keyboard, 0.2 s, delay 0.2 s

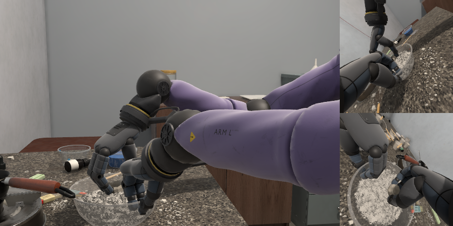R -103 231 656, -1 100 1, -81 0 -58, 26, tips 16 18 106, 26 59 107, 7 59 107. L -48 245 585, -16 97 20, 60 26 -76, 0, tips 17 -36 105, 26 -50 106, 7 -50 106. Camera 295, 0 15 99, 100 0 0

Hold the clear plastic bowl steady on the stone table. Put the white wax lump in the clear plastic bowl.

R> f3 x15
